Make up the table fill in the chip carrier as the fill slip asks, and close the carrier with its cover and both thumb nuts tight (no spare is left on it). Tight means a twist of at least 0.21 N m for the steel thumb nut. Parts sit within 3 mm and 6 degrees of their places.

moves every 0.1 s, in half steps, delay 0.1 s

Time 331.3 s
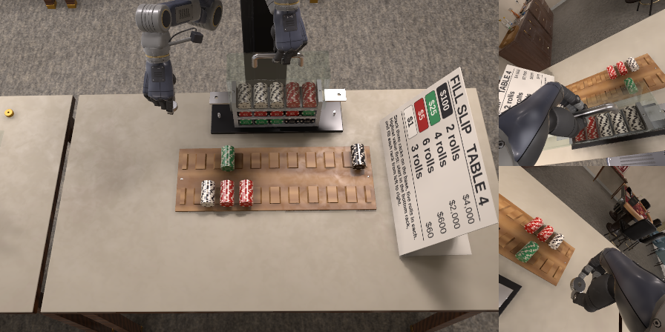C565 R437777428500600500498500400014t515526624i515565625m507545563r490543556l478542551e457776507 L508752444487599507479490597000t515456622i523449625m505454621r490457556l478458551e513763509

R502508502e500510500 L502506504
R502508502e500510498 L502506504e500510502
R502510502e500512500 L502506502e498510500
R502510504e500512500 L502506502e496510500
R502510504e500512500 L502506502e496508500
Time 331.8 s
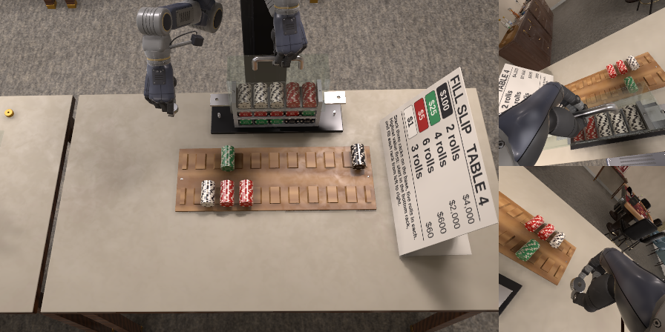C565 R437780428500600500498500400014t515526624i515565625m507545563r490543556l478542551e457779507 L508755444487599507479490597000t515456622i523449625m505454621r490457556l478458551e514766509

R502508502e498512498 L502506504e498508502
R502508502e498512498 L502506504e498510500
R502498504e500500500 L502494502e494496498
hold
hold
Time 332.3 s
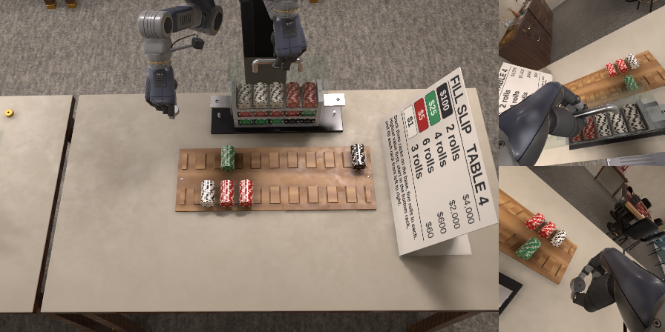C565 R437781428500600500498500400014t515526624i515565625m507545563r490543556l478542551e457780507 L508756444487599507479490597000t515456622i523449625m505454621r490457556l478458551e513766508

hold
Li495520489
hold
L502496504500500502500
L502494504502500504500
L502494504
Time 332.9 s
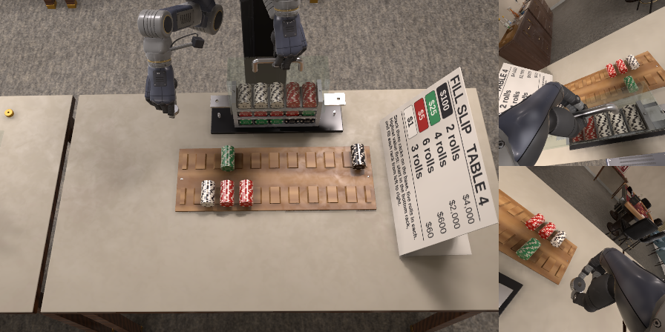C565 R437782428500600500498500400014t515526624i515565625m507545563r490543556l478542551e457780508 L508756444486599508479489597000t515456622i523450624m505454621r490457556l478458551e512766508

hold
hold
hold
hold
hold
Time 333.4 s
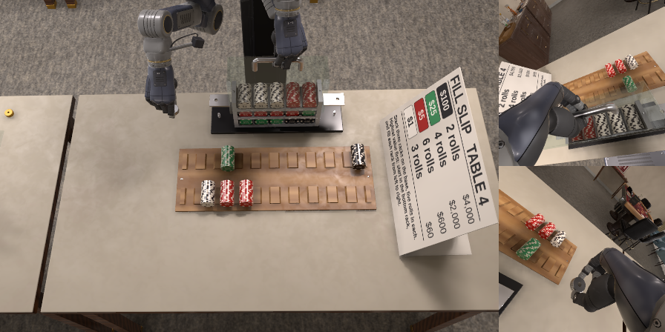C565 R437782428500600500498500400014t515526624i515565625m507545563r490543556l478542551e457780508 L508756444485599508479489597000t515456622i523450624m505454621r490457556l478458551e512766508

hold
R500500502 L502498504
L502500504
R502502502 Le498502504
R502502502e498506498 L502500502e490498502
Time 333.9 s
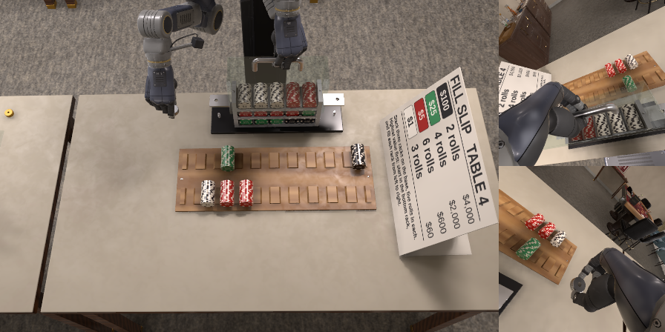C565 R437782428500600500498500400014t515526624i515565625m507545563r490543556l478542551e458780508 L508756445485599508479489597000t515456622i523450624m505454621r490457556l478458551e513766509

R502502504e498510496 L502500502e494504502
R502502504e500508498 L502500502e498506500
R502504502t500514496e500508500 L502500502e498506500
R502506502e500508498 L502502502e498506502
R502506502e500508498 L502502502e498506502
